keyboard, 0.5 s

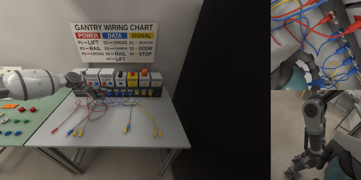R 471 595 -227, 0 100 -4, -100 0 2, 12, tips 24 36 133, 26 81 136, 8 54 93. L -205 461 553, 98 17 4, 18 -98 -8, 1, tips 26 -42 133, 34 -70 136, 9 -56 78. Base. Head 0 37. Camera 607, 0 60 80, 100 0 0

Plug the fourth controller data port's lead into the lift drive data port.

R> x1 L> a5 f7 w57 k2 q20 l8 x1 thumb 0 -1 0 index 0 1 0
